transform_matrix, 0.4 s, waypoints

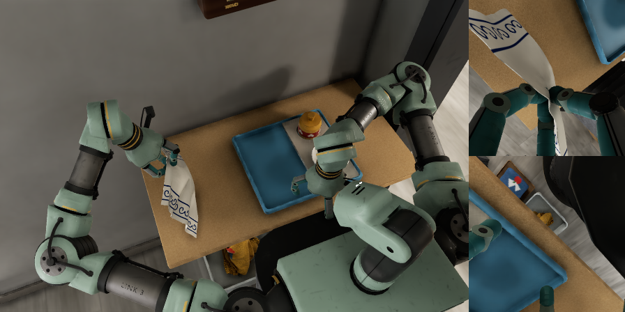R 278 -70 114, 0 0 -100, -29 96 0, 104, tips 0 -60 147, 52 30 147, -52 30 147. L 469 268 204, -1 -37 -93, 0 -93 37, 0, tips 0 10 145, 7 -2 144, -3 -3 142. Base. Camera -74 246 1006, 53 -15 -84, -35 -94 -5
right matrix: -0.956 -0.292 -0.001 0.278 -0.292 0.956 0.000 -0.070 0.000 0.001 -1.000 0.114; gripper: 0.104; thumb: 0.000 -0.060 0.147; index: 0.052 0.030 0.147; middle: -0.052 0.030 0.147
left matrix: 1.000 -0.001 -0.005 0.469 -0.003 -0.931 -0.366 0.268 -0.004 0.366 -0.931 0.204; gripper: 0.000; thumb: 0.000 0.010 0.145; index: 0.007 -0.002 0.144; middle: -0.003 -0.003 0.142
base: 0.000 0.000 0.000

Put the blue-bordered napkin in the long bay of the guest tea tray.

right matrix: -0.970 -0.243 -0.001 0.272 -0.243 0.970 -0.001 -0.082 0.001 0.000 -1.000 0.116; gripper: 0.111; thumb: 0.000 -0.064 0.147; index: 0.056 0.032 0.147; middle: -0.056 0.032 0.147
left matrix: 1.000 -0.001 -0.006 0.469 -0.002 -0.975 -0.221 0.224 -0.006 0.221 -0.975 0.237; thumb: 0.000 0.002 0.140; index: -0.006 0.003 0.136; middle: 0.005 0.003 0.137
